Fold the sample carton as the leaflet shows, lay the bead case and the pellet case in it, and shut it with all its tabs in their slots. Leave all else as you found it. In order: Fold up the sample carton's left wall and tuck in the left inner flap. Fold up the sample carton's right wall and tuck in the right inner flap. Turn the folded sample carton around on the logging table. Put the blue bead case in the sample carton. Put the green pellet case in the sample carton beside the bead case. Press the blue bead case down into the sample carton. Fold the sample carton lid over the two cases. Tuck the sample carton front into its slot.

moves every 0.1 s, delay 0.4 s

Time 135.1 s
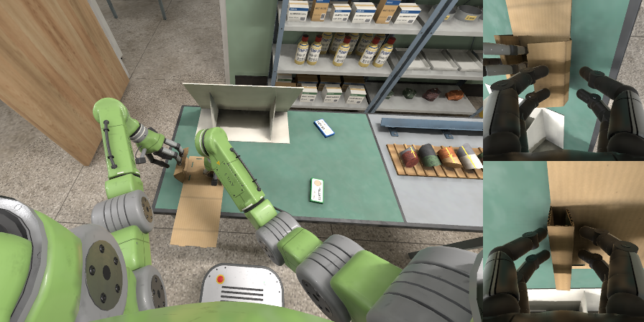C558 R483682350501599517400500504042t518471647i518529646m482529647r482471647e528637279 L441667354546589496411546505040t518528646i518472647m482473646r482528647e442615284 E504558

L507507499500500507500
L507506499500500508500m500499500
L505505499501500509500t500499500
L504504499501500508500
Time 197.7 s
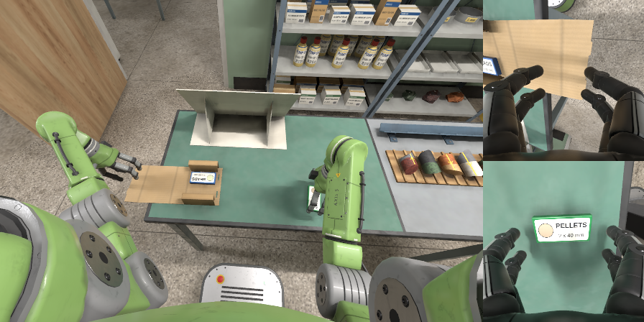C558 R568674326500600499479499402116t518434647i518566647m482566647r482435647e556627252 L401670342533594497406534503054t518535646i518465646m482465646r482535646e428611283 E504558

R501499507 L501499506 B493500500
R501500504 L500499504 B495500500
L501499501
hold
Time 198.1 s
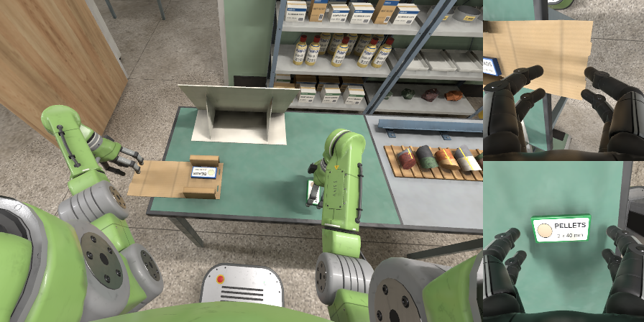C558 R569674332500600500478500402116t518434647i518566647m482566647r482435647e557627257 L402670348534594497406534504054t518535646i518465646m482465646r482535646e427610288 E504558

hold
Rt500501500
R502504499
R503508499
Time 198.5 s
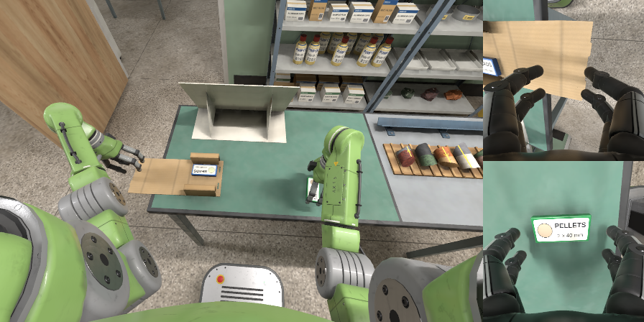C558 R569674333500600500479500402116t518434647i518566647m482566647r482435647e557627259 L401670349533594498406533503054t518535646i518465646m482465646r482535646e427610289 E504558

R504511499
R504511500
R503512499
R502511499
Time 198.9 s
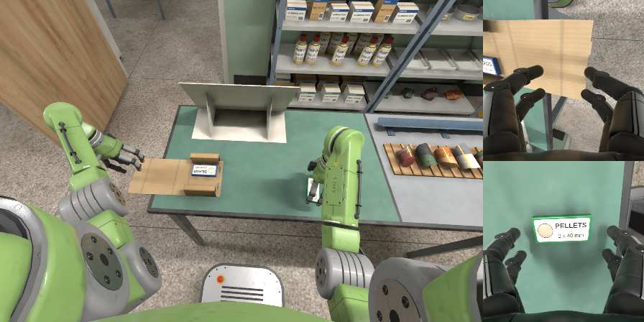C558 R569676333500600500479500402115t518435647i518566647m482566647r482435647e557628258 L401670349533594498406533503054t518535646i518465646m482465646r482535646e427610288 E504558

R502509499
R501506499
R500504499
R500503499
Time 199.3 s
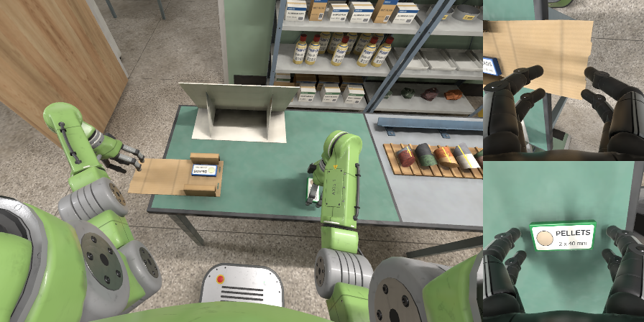C558 R570681333500600500479499402115t518435647i518566647m482566647r482435647e557630258 L401670349533594498406533503054t518535646i518465646m482465646r482535646e427610288 E504558

hold
R501500499
Rt500502500i500497500m500498500r500502500
Rt500508500i500492500m500492500r500508500
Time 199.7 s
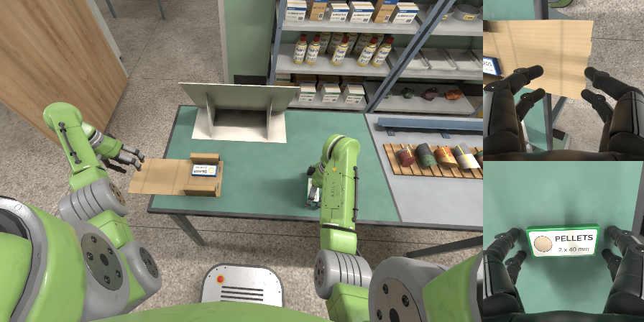C558 R570684333500600500479500402115t518435647i518566647m482566647r482435647e557631258 L401670349533594498406533503054t518535646i518465646m482465646r482535646e427610288 E504558

Rt500511500i500488500m500489500r500511500
Rt500510500i500488500m500489500r500511500
Rt500507500i500495500m500496500r500504500
Rt500495500i500499500m500500499r500500499
Rt500498501i500492501m500493501r500507501
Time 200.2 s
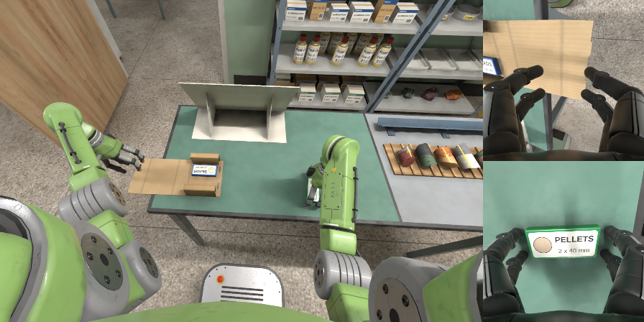C558 R570684333500600500479500402101t518442647i518559647m482559647r482441647e557631258 L401670349533594498406533503054t518535646i518465646m482465646r482535646e427610288 E504558

Rt500504501i500485501m500485501r500514501
Rt500510501i500480500m500480501r500520501
hold
Rm500483500r500521500
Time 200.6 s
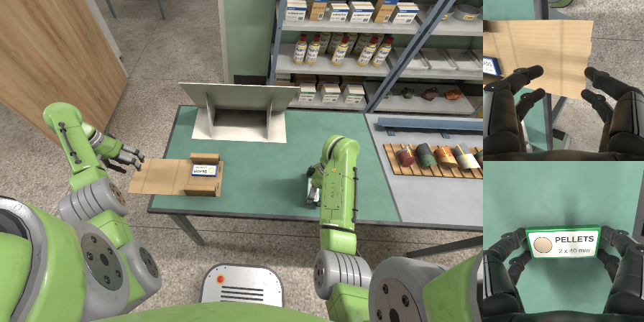C558 R570684333500600500479500402098t518442647i518555647m482556646r482444646e557631258 L401670349533594498406533503054t518535646i518465646m482465646r482535646e427610288 E504558

hold
Rm500484500
R501498499
R501495500
R500490500
R496481499
R491475499500501500500
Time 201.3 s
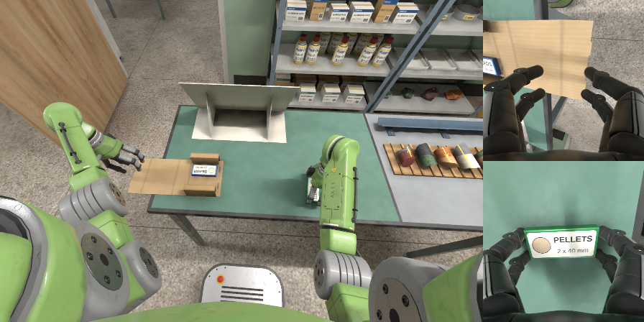C558 R570684333500600500479500402093t518443647i518552647m482553647r482444647e557631258 L401670349533594498406533503054t518535646i518465646m482465646r482535646e427610288 E504558

R483478500500507500500
R476483502500513500500
R472487502500516500500
R470488502500517501500
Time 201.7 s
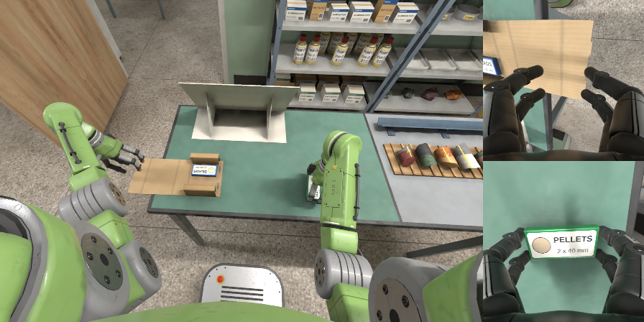C558 R568677333500600500478500402093t518443647i518552647m482553647r482444647e557628258 L401670349533594498406533503054t518535646i518465646m482465646r482535646e427610288 E504558

R469490501499517501500
R469491501499517501500
R469492501500517500500
R469493501500517500500
